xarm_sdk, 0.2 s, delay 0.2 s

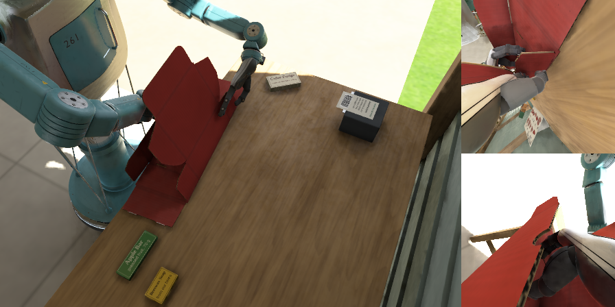R 425 52 797, 49 11 -86, -11 99 6, 60, tips 12 9 124, 21 83 125, 4 84 125. L 577 156 854, 74 -55 -39, 66 72 23, 47, tips 61 -84 78, 26 -141 99, 4 -150 106. Base. Camera 857 -576 1689, -26 52 -81, 90 43 0
right.set_servo_cartesian([424.8, 52.5, 797.3, 176.2, 30.0, -175.4])
right.set_gripper_position(532)
right.move_thumb(11.5, 8.5, 124.1)
right.move_index(20.6, 83.2, 124.7)
right.move_middle(4.3, 84.1, 125.1)
left.set_servo_cartesian([576.9, 156.2, 854.2, 149.7, 63.4, 110.1])
left.set_gripper_position(412)
left.move_thumb(61.0, -84.4, 77.8)
left.move_index(26.0, -141.4, 98.6)
left.move_middle(3.6, -150.5, 105.9)
base.move(0.0, 0.0, 0.0)

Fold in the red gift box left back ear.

right.set_servo_cartesian([426.8, 51.1, 791.0, 176.9, 29.9, -175.5])
right.set_gripper_position(520)
right.move_thumb(14.8, 10.8, 123.9)
right.move_index(21.5, 83.9, 125.2)
right.move_middle(4.3, 83.5, 125.1)
left.set_servo_cartesian([610.8, 169.8, 843.8, 168.7, 66.0, 134.7])
left.set_gripper_position(421)
left.move_thumb(60.3, -84.4, 77.8)
left.move_index(27.7, -144.0, 96.3)
left.move_middle(3.7, -150.0, 105.6)
base.move(0.1, 0.0, 0.0)
